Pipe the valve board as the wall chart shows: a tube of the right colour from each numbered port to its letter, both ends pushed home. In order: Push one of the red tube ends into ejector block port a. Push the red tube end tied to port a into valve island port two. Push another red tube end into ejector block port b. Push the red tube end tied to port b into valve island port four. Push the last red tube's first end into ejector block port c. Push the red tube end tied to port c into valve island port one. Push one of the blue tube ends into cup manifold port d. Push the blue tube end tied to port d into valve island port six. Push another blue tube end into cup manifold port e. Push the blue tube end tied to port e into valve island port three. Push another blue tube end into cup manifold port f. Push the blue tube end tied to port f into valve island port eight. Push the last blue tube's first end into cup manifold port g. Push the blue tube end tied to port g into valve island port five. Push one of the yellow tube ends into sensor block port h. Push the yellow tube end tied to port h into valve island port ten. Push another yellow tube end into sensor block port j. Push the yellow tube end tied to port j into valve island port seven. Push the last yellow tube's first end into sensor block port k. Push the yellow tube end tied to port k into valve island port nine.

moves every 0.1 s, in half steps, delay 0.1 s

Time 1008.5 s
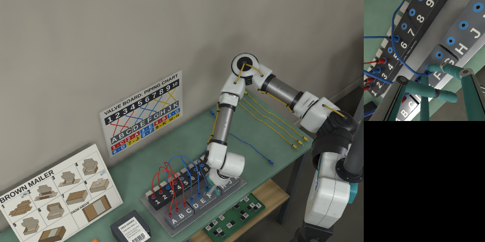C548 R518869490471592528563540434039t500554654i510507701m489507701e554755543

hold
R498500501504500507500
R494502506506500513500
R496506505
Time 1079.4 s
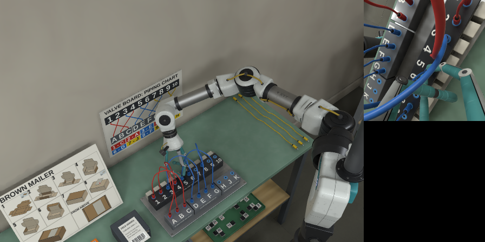C548 R492870507522592467449540576036t500553654i509506701m492505701e559777550

hold
R503506498
R503500498
R503500498
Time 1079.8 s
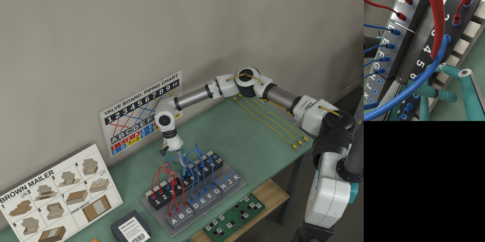C548 R492870507522592467449540576037t500553654i508507701m491506701e559777550

hold
R502502499501498502500
hold
hold
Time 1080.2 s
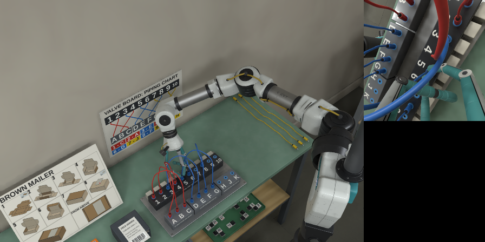C548 R492870506522592467448539576038t500553654i508509701m491508702e560777551

hold
Ri510506500m490506500
Ri512507499m488507499
Ri513507499m487507499
Ri505501499m494501499
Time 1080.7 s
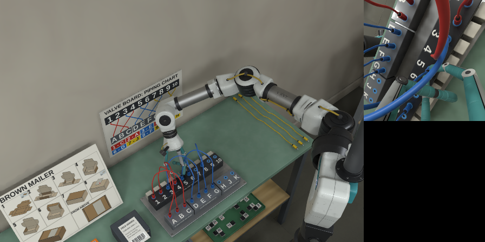C548 R492870507522592467448539576053t500553654i517515701m482514701e560777551

Ri499496499m501497499
Ri497495500m504496499
Ri497496500m504496499
hold
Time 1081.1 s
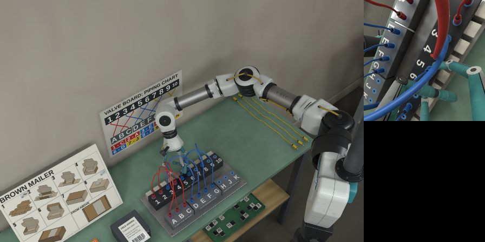C548 R492870507522592467448539576053t500553654i519512700m481512700e560777551

hold
R493480512503500501500
R485460524508502504500
R475434538514502510500e501452504
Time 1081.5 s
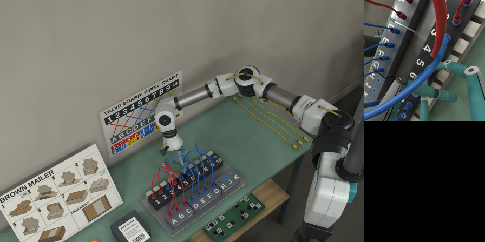C548 R491868509521593468448538576049t500553654i517510700m483510700e560776551

R475422545519506514500
R478424550517512511500
R485434550509518503500
R492452546502520499500
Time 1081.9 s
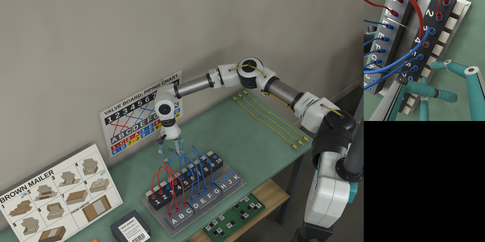C548 R487858516514596476449528581049t500553654i517510700m483510700e561768552

R494462538497518499500
R498478523497512499500
hold
hold
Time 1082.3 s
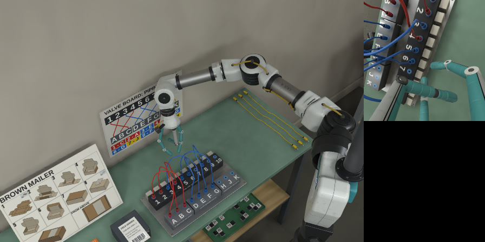C548 R486852523512596473457529586049t500553654i517510700m483510700e564765554

hold
hold
B498496500
B491486500
B482472501
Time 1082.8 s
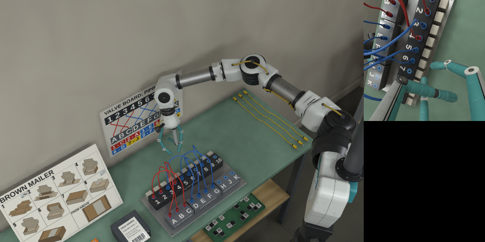C548 R486852523512596473458529586049t500553654i517510700m483510700e564765555

R508496504 B474461502
B471456502
B471457502
B476465501
